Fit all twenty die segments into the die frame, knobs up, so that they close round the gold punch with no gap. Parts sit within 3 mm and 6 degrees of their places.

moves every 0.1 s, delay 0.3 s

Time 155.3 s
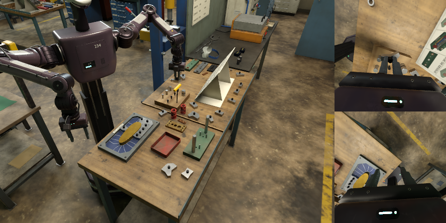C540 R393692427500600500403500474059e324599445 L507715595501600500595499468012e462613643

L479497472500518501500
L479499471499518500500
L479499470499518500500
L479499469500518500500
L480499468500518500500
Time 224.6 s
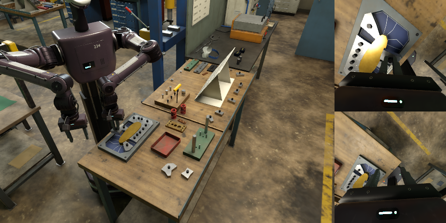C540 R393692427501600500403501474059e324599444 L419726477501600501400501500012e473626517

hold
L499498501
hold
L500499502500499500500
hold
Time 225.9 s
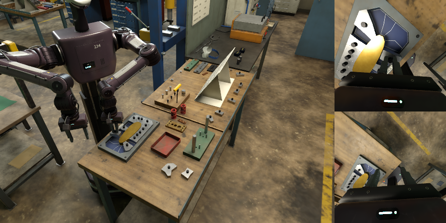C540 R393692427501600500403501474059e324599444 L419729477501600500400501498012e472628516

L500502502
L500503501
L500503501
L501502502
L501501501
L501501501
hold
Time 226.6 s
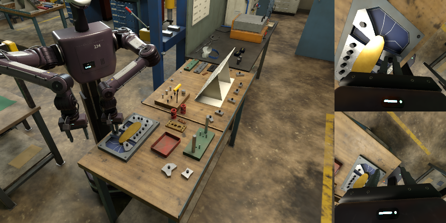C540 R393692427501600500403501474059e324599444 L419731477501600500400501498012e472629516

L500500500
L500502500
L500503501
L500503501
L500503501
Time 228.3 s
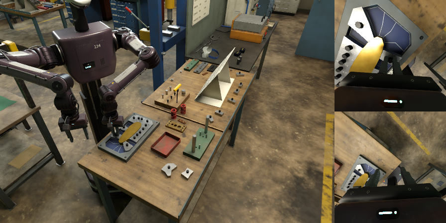C540 R393692427501600500403501474059e324599444 L419735477500600500400500499012e472631516

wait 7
L501498502
L501498503
L501499503
hold
L500500502
L501500502
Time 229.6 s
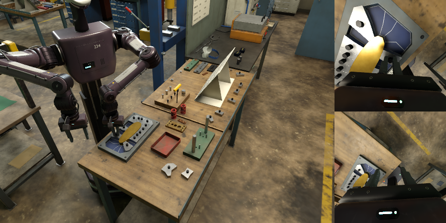C540 R393692427501600500403501474059e324599444 L419735477500600500400500498012e472631516

hold
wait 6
L500499501
L500499501500499500500
hold
L500500501
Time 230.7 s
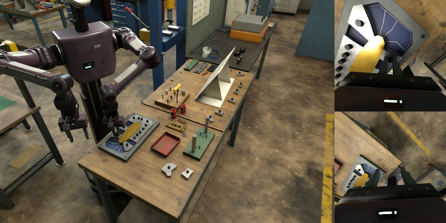C540 R393692427501600500403501474059e324599444 L420735477500600500400500498012e472632516

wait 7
L500498501
hold
hold
hold
L500500502500500500514
L500500502500500500507
hold
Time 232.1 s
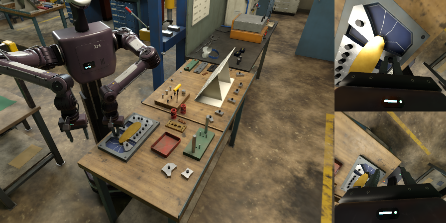C540 R393692427501600500403501474059e324599444 L419735477500600500400500498012e472632516

hold
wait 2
L501498501
L501492501
L502484501
L510475504499498500500
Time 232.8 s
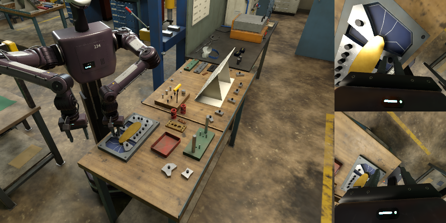C540 R393692427501600500403501474059e324599444 L419736477500600501400500498019e472632516

L521470508500494500500
L533477512500490500500
L543489515500488500500
L548495517500487500500
L550495518500486500505
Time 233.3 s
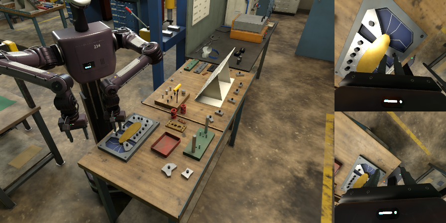C540 R393692427501600500403501474059e324599444 L426724479500600500400500491019e480625523

L550496517500486500500
L550498515500486500504e520495534
L550497514500486500500
L550494513500487500500
L550494514501487499500
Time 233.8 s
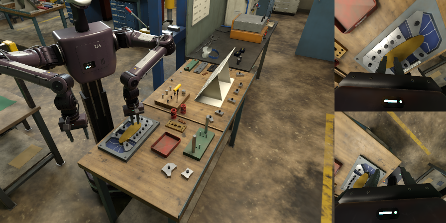C540 R393692427501600500403501474059e324599444 L453721488500600500406500466024e496622543

L550494514500486499503
L549495515500486500500
L549496516500486500506
L548497515500486500500e503498520
L547496514500487499500
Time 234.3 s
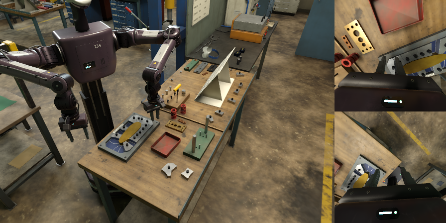C540 R393692427501600500403501474059e324599444 L481719495500600500418500442023e502621562

L547495514500487499500
L549494515500486500500
L550495516500486500500
L550496515500486500505
L549499515500486499500e500500496
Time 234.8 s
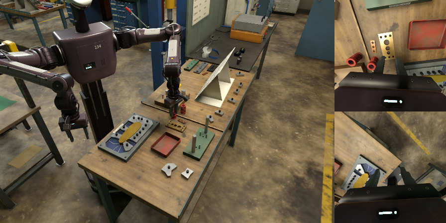C540 R393691427501600500403501474059e323600445 L508717503500600500436500423029e504621573

L548502515500486499500
L547503514500487499500
L547504514500487499497
L547504513500486500500
L545505513500486500500
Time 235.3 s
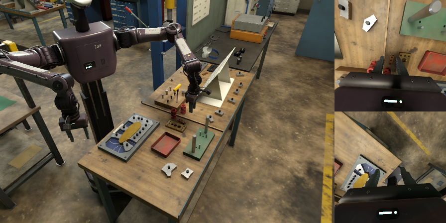C540 R393692427501600500403501474059e324600444 L537717512500600500460500409034e504623573

L537517511500489499500
L526533508500493499500
L513538505500496499500
L503533501
L498524501
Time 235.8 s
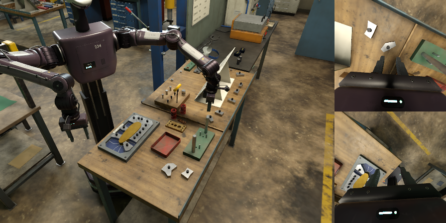C540 R393692427500600500403501474059e324600444 L561724518499600500482500402031e501633557

L496514501
L496506501
hold
hold
hold
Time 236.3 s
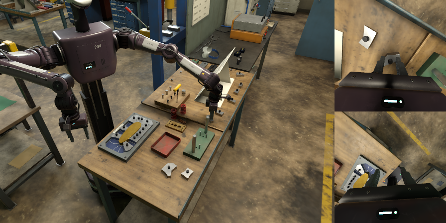C540 R393692427500600500403501474059e323600444 L563738519500600500484500401031e498643550

hold
L494499503
L492499503500500500469
hold
hold
hold
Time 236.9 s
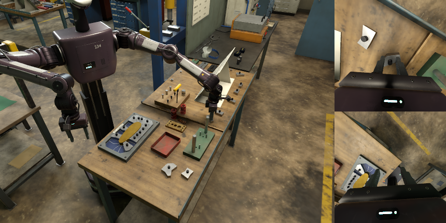C540 R393692427500600500403501474059e323600444 L562739519500600500484500401031e499642552

hold
hold
L497498502
hold
hold
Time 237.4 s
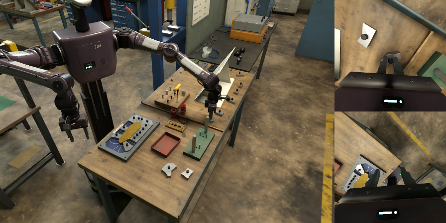C540 R393692427500600500403501474059e324600444 L562739519500600500484500401012e499642552

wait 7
L496489502500504500500
L495478502500508500500
L494466501500512500500
L490459500500516500500
L480465495500517500500
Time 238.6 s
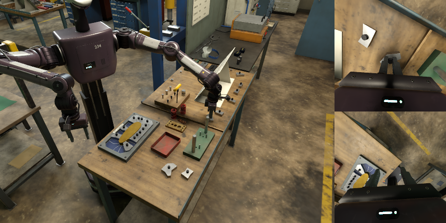C540 R394692427500600500403500474059e323600444 L562735519500600500478500402012e500638556

L469477489500518500500
L460487484500518500500e502484512
Re504499499 L455492481500518500500
L454494478500518500500e499492501
L454495480500518500500
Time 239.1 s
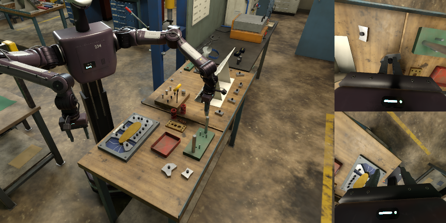C540 R393691427500600500403500474059e324599444 L550720514500600500447500415012e503624568

L452493480500518501500
L451495483500517501500
L452497483500517500500
L453498483500518500500
L452500485500518500500e497496483
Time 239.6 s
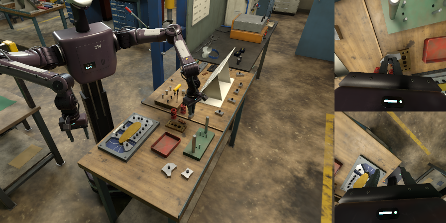C540 R393691427500600500403501474059e323600445 L524718503500600500422500438012e503621569

L452501487500518500500
L451500488500518501500
L450500489500518501500
L451500488500518500500
L451500487500518500500
